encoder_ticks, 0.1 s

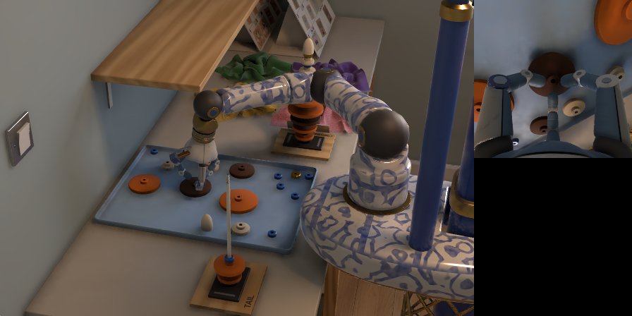R joints 61 97 89 105 -106 85 104, 557 -88 29, 18 -4 -98, 49 -87 12, 28, tips 0 -22 133, 19 11 133, -19 11 132. Torso joints 517. Base. Camera -99 1492 1184, 27 -80 -54, -95 -32 -1
2746,3153,3064,3242,845,3017,3231,28,0,-22,133,19,11,133,-19,11,132,517,0,0,2048

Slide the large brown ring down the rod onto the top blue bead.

2719,3147,3068,3189,893,3040,3203,28,0,-22,133,19,11,133,-19,11,132,517,0,0,2048
